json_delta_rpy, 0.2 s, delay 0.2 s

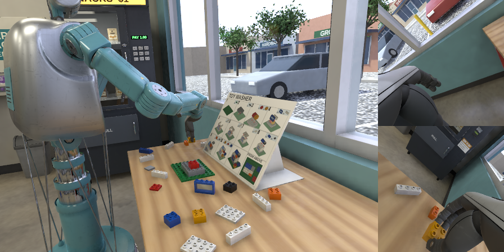R 491 -260 56, 1 0 -100, 49 87 0, 25, tips 16 26 124, 22 66 125, 4 66 125. L 397 104 242, 0 0 -100, -100 0 0, 96, tips 15 12 123, 21 -106 124, 4 -106 125. Base. Camera -250 -1079 385, 65 72 -24, 73 -68 -7

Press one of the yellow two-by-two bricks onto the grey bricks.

{"right": {"position": {"x": -30.6, "y": -30.8, "z": 7.5}, "rotation": {"roll": 0.0, "pitch": 0.2, "yaw": -14.2}, "grip": 0.11, "thumb": {"thumb_x": -1.1, "thumb_y": -4.6, "thumb_z": 3.0}, "index": {"index_x": -0.1, "index_y": 3.6, "index_z": 2.0}, "middle": {"middle_x": -0.2, "middle_y": 1.9, "middle_z": 0.9}}}
